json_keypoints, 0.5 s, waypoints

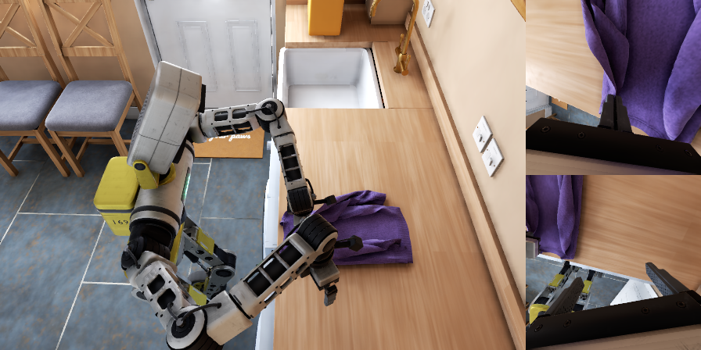R 457 -257 1152, 5 2 -100, 46 -89 0, 110. L 448 43 970, 11 39 -92, -4 -92 -39, 2. Base. Camera 387 -644 1998, -6 64 -77, 100 4 -4
{"right": {"points": [451.5, -259.7, 1272.1, 427.4, -199.1, 1152.3, 486.8, -314.4, 1152.2]}, "left": {"points": [434.8, -3.8, 1079.8, 447.4, 32.5, 965.6, 448.2, 52.9, 974.3]}, "base": [0.0, 0.0, 0.000]}

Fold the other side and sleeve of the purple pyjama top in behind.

{"right": {"points": [451.4, -259.6, 1272.2, 427.3, -199.0, 1152.5, 486.7, -314.2, 1152.4]}, "left": {"points": [429.2, -25.4, 1047.1, 447.2, 21.1, 937.3, 450.0, 42.5, 949.6]}}
